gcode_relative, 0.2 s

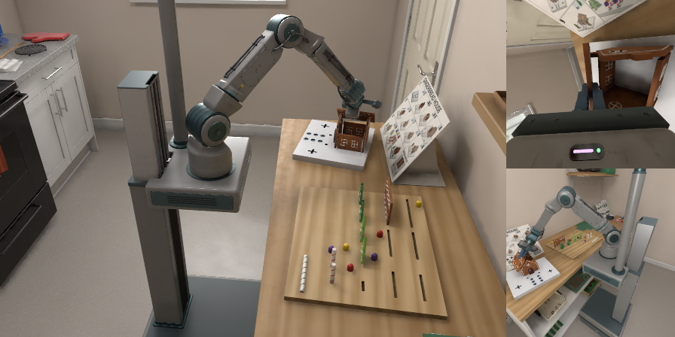R 566 434 155, 17 69 -71, -16 -69 -71, 6. Base. Camera 359 -1272 984, -10 83 -55, 99 11 -1

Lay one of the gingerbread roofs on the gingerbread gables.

G91 G1 X-1.0 Y-1.4 Z-1.1 A0.0 B0.0 C0.0 S3.3
